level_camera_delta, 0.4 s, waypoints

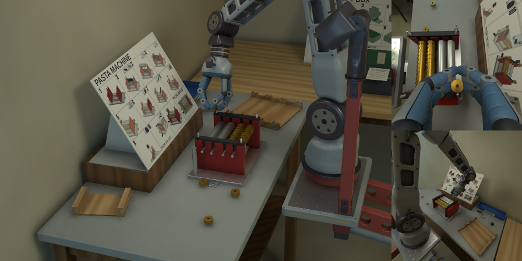R 15 814 1719, -17 88 -43, -93 0 36, 0, tips 18 -3 146, 18 7 146, -18 18 146, -18 -17 146. Base. Camera 976, -2 46 89, 100 5 0

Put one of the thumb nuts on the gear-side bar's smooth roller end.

R503500508498500501501t500512494i500482491m500481492r500520492 B500500500
